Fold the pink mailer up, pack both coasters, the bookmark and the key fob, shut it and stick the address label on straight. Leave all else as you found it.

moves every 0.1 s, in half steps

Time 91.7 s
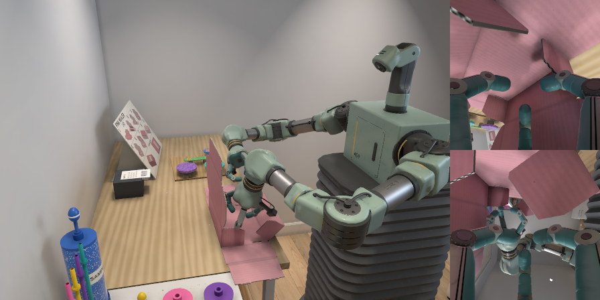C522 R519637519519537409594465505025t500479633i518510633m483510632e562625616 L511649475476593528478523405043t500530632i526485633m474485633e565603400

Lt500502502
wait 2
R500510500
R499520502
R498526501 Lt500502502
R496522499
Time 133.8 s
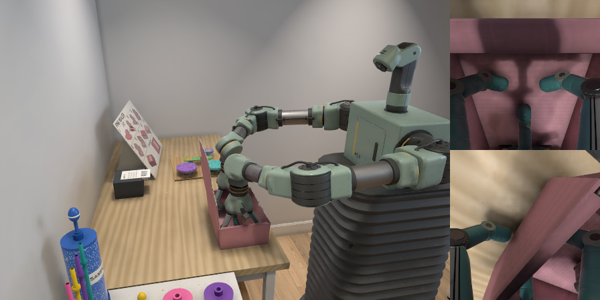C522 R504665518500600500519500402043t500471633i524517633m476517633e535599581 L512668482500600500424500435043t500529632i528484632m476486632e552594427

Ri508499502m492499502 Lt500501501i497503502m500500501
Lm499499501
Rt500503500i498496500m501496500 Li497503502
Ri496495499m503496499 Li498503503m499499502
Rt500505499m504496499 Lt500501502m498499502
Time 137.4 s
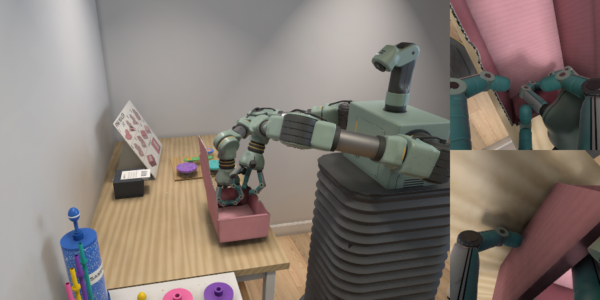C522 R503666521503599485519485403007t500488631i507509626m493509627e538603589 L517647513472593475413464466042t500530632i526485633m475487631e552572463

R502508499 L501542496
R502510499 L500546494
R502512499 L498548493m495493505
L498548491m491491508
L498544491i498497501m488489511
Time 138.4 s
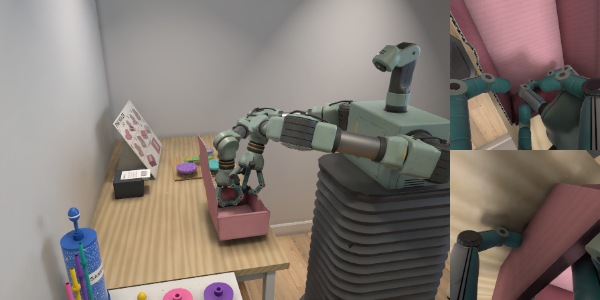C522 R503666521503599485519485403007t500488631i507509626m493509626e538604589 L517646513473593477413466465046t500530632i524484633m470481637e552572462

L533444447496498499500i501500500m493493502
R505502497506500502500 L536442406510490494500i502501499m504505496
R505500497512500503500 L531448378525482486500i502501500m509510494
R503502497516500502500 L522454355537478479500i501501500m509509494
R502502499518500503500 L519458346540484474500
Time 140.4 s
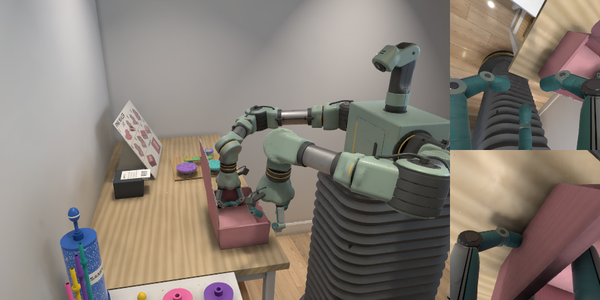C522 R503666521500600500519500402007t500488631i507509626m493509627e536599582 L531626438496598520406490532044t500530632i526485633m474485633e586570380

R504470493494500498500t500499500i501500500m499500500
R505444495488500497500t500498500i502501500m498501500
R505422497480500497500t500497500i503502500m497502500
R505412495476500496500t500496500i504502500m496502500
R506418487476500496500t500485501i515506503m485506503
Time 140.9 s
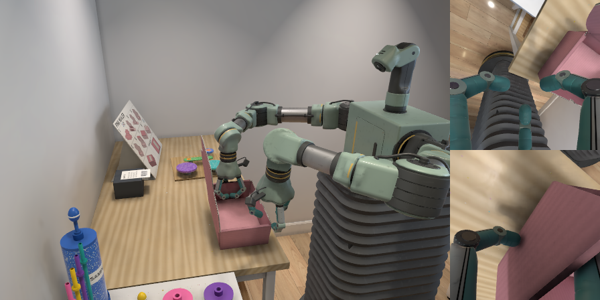C522 R504654519502600491519491402014t500484632i510511626m490511627e537595586 L531626438496598520406490532044t500530632i526485633m474485633e586570380

R509432473478500496500t500482500i520508505m481507504
R515454460484500498500t500488500i514504505m486503504
R516472455488500499500t500497501i506500503m494500503
R513486466492500498500t500502501
R507494483 L502498501
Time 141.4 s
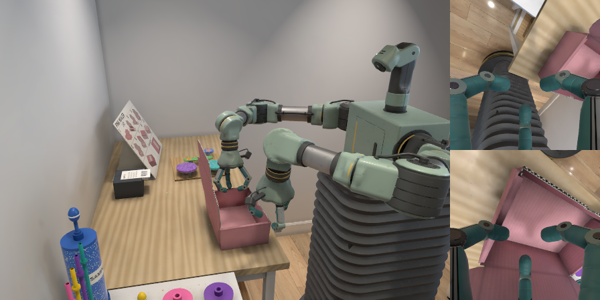C522 R506645512504598479519479404046t500469633i526516632m474515632e536593586 L531626438496598520406490532044t500530632i526485633m474485633e586570380

R503496497498500499500
hold
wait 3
R501498502
R501498504
hold
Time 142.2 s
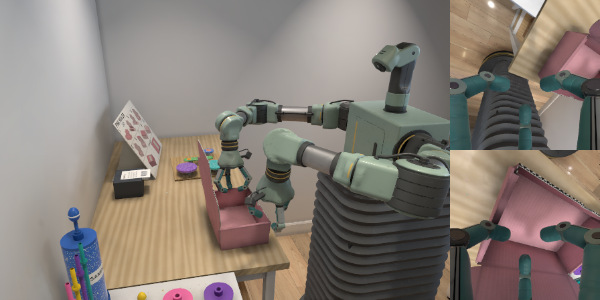C522 R506645510504597478519478404044t500470633i526515632m474515632e536594585 L531627438496598520406490532044t500530632i526485633m474485633e586570380

R503498505
hold
hold
R502498501
R496500499500498500500
R485506496500496500500
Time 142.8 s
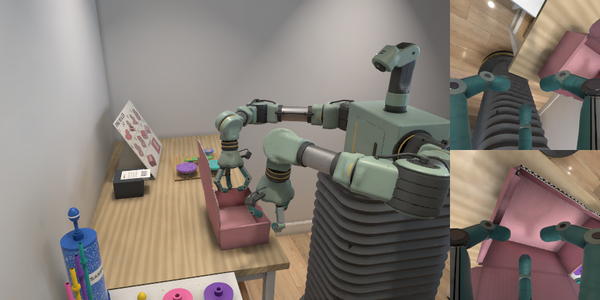C522 R506645511504597478519478404044t500470633i526515632m474515632e536594586 L531627438496598520406490532044t500530632i526485633m474485633e586570380

R479514494498494499500
R483522495
R492526498
R500524500
R502528501
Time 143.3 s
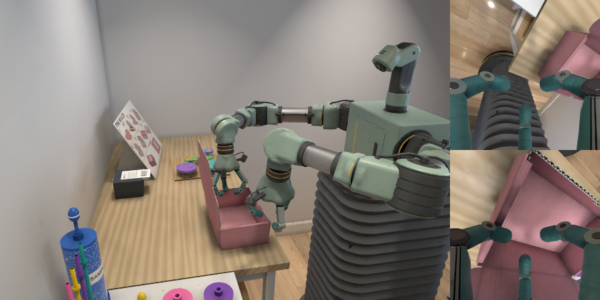C522 R503648510505597478521477405042t500473630i526515632m474515632e536595583 L531626438496598520406490532044t500530632i526485633m474485633e586570380

R502530501t500497502
R502524499t500495504
R502508499t500494505
R502490501t500493507
R502476501t500493507
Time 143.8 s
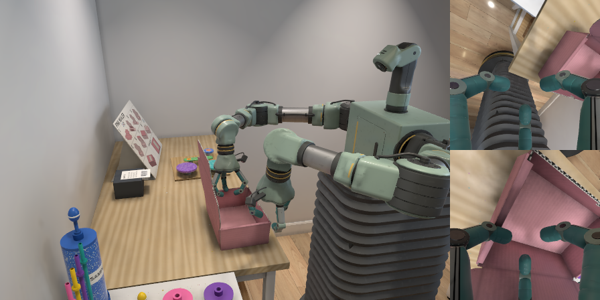C522 R503648510505598479521479405043t500472631i526515632m474515632e535595583 L531627438496598520406490532044t500530632i526485633m474485633e586571380

R503470503
R505474503
R505484503t500502498
Rt500503497
hold
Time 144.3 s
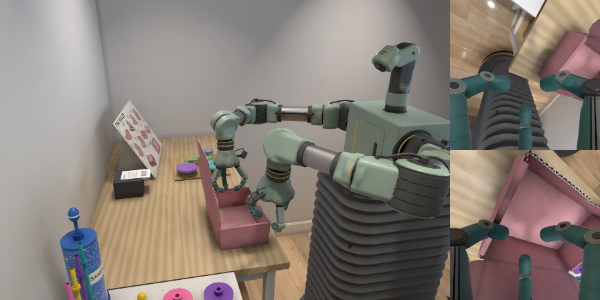C522 R503644510505597478521477405045t500469634i526515632m474515632e536593584 L531626438496598520406490532044t500530632i526485633m474485633e586570380

hold
R496486530t500496504i507504508m492504508
R492474562502498501500t500493507
R487470602509492505500i506503506
R486476622517486507500t500496504
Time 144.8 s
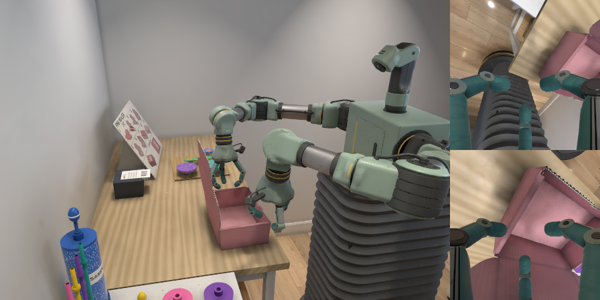C522 R501641517505597478522478405058t500464638i532519639m467519640e538590590 L531627438496598520406490532044t500530632i526485633m474485633e586570380

R482480638523480508500t500498501
R476482643525478507500t500498501
R464488642523480506500t500500499
R451494638519480505500t500501499
R430496628514482504500t500500499
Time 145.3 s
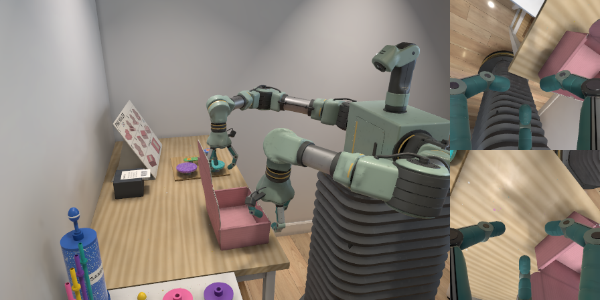C522 R494638550501600496538496408061t500462640i533519640m466519640e544582602 L531626438496598520406490532044t500530632i526485633m474485633e586570380

R413496617508484502500t500499501
R404496605504488501500t500499501
R403498592503490503500
R423498572503492503500
R447498550501494502500
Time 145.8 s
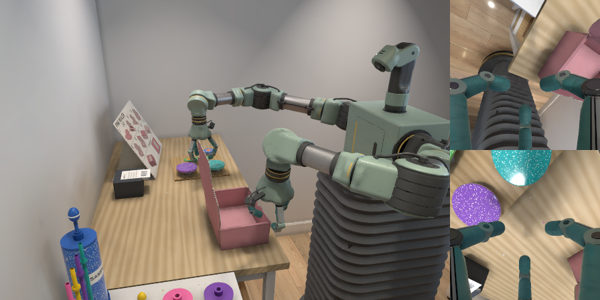C522 R474638574501600499547499412061t500461640i533519640m466519640e541580596 L531627438496598520406490532044t500530632i526485633m474485633e586570380

R465498532501494502500
R473498524
R473498522
R475498522500498500500
R478498521
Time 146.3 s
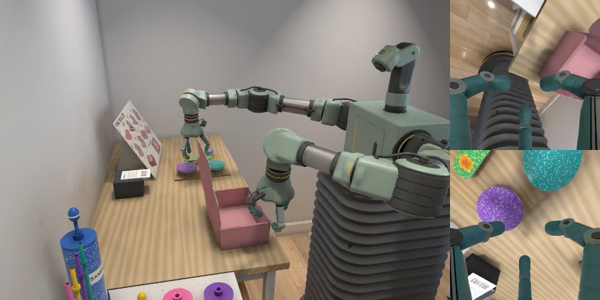C522 R466638580501600500549499413061t500461640i533519640m466519640e537581586 L531626438496598520406490532044t500530632i526485633m474485633e586570380

R485498517500496500500e470524388
R495498509501498502500e479520409
R503496503
hold
hold
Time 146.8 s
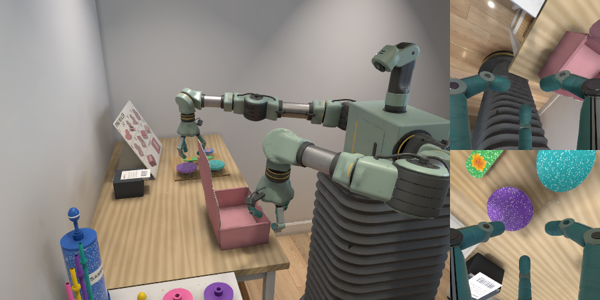C522 R462638582500600500551499414061t500461640i533519640m466519640e533584570 L531627438496598520406490532044t500530632i526485633m474485633e586570380

hold
R511498499500500500500
hold
B501496502
B502484508
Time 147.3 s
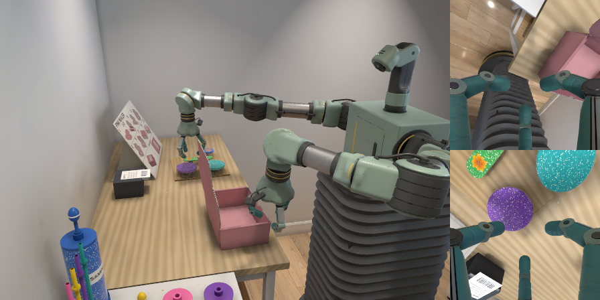C522 R462638582500600500551500414061t500461640i533519640m466519640e533584571 L531627438496598521406490531044t500530632i526485633m474485633e586570380

B504469516
B506459521
B506458521
B505467516
B503484508
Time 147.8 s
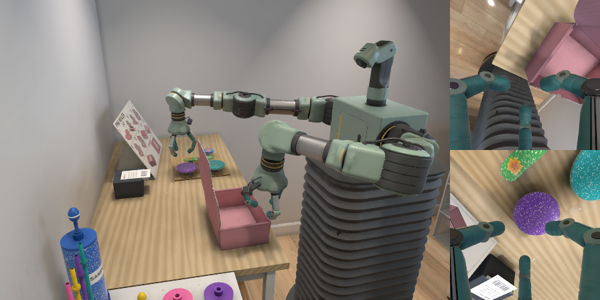C522 R451639591501600499556498417061t500461640i533519640m466519640e523584581 L528626452495598519404490525044t500530632i526485633m474485633e588570394

hold
hold
hold
hold
hold
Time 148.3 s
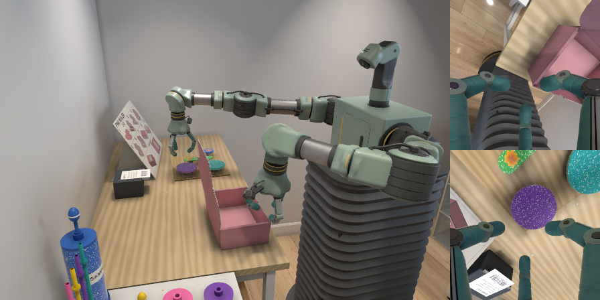C522 R452638588500600500557500418061t500461640i533519640m466519640e522584581 L530627448495598520404490525044t500530632i526485633m474485633e589570394

hold
hold
hold
hold
hold
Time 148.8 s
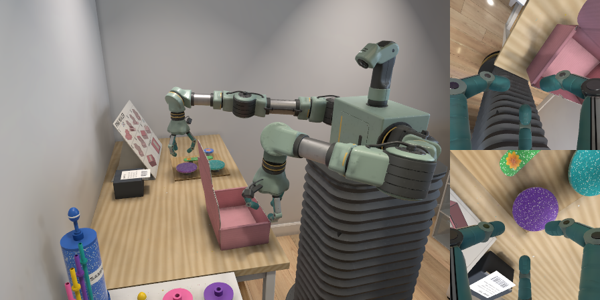C522 R451638588500600500557499418061t500461640i533519640m466519640e522584581 L529627449495598520404490525044t500530632i526485633m474485633e589570395

hold
hold
Rt500495503i504503503m496503503
Rt500482507i516509507m485509507
Rt500470508i528516508m472516508
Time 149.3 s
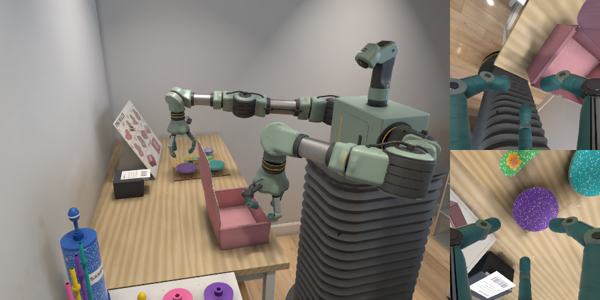C522 R451638588500600500557499418084t500449646i543525645m457525646e522584581 L529627449495598520404490525044t500530632i526485633m474485633e589570395

Rt500464503i527516505m472516504
Ri523513499m477513499
Rt500487498
Rt500495498
Rt500498499
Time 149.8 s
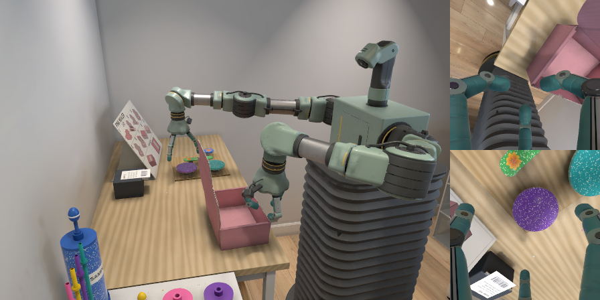C522 R451638588500600500557499418142t500418647i570540646m429541647e522584581 L529627449495598520404490525044t500530632i526485633m474485633e589570395

Rt500504500i497498500m502499500
R512506501t500515500i489494500m510495500e505498545 L504496493
R518514501500502500500t500513500i489494500m510495500 L504496485500502500500
R524520502t500510500i490495500m509495500 L506496477
R526520503500504500500t500505500i496498500m503498500 L506496477500502500500
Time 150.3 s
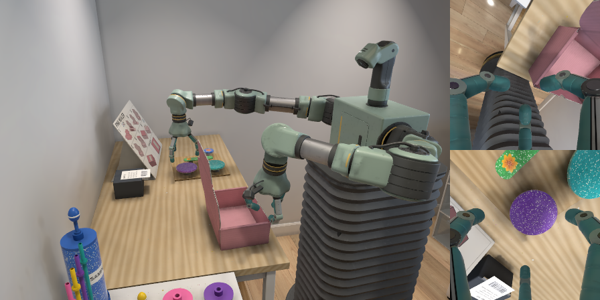C522 R453641589501600500556500417120t500432647i558534647m440535647e524583593 L530626446495598520404490526044t500530632i526485633m474485633e590570394

R525522500i498498500m503498500 L507496473500502500500
R525532498500504500500t500498500i499499500m503498500 L508494461
R528544497t500499500 L511494453500504500500
R523548498500504500500t500499500i497498500 L508494463
R516546500t500505501i491495501m507496501
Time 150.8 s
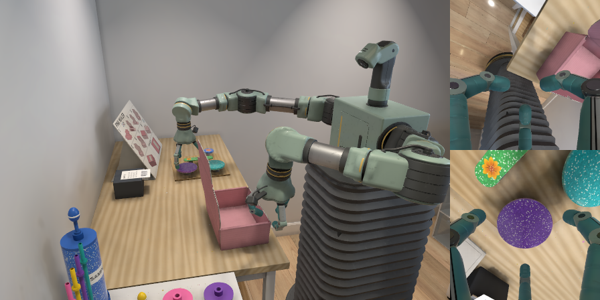C522 R458650588501600500553500415115t500433647i555532647m443533647e527586604 L531626438496598521405490528044t500530632i526485633m474485633e595571391

R508542500t500502500i497499500m502499500
R506540502i502502499m499500499
R504526501t500499499i505503499m497502499
hold
hold
